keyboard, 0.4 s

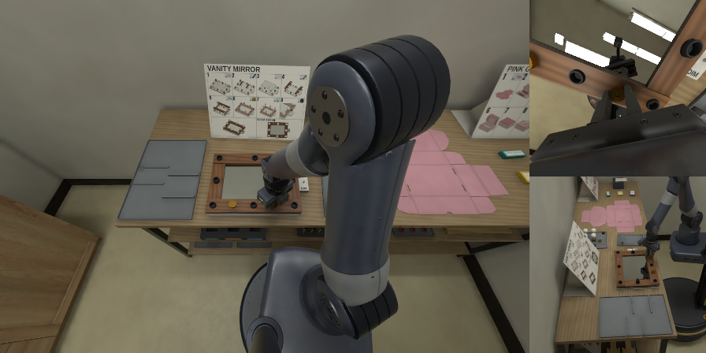R 33 656 299, 0 100 0, 77 0 63, 25. Base. Camera 1515, 0 85 53, 100 0 0

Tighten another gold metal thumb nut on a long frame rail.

> r1 q38 z15
